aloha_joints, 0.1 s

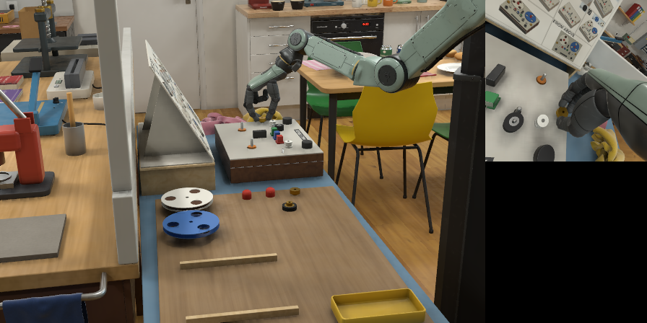R joints 109 38 66 22 -75 -38, -62 -699 99, 0 0 -100, 32 -95 0, 18, tips 20 36 148, 31 74 150, 8 72 149, -13 49 72. Torso joints 720. Base. Camera 1725 138 656, -84 -43 -34, -45 89 -2
[1.897, 0.668, 1.160, 0.387, -1.306, -0.655, 0.15, 0.020, 0.036, 0.148, 0.031, 0.074, 0.150, 0.008, 0.072, 0.149, -0.013, 0.049, 0.072, 0.720, 0.000, 0.000, 0.000]

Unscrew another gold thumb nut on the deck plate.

[1.897, 0.669, 1.158, 0.386, -1.306, -0.654, 0.03, 0.021, 0.048, 0.145, 0.030, 0.067, 0.148, 0.008, 0.068, 0.148, -0.013, 0.050, 0.069, 0.720, 0.000, 0.000, 0.000]
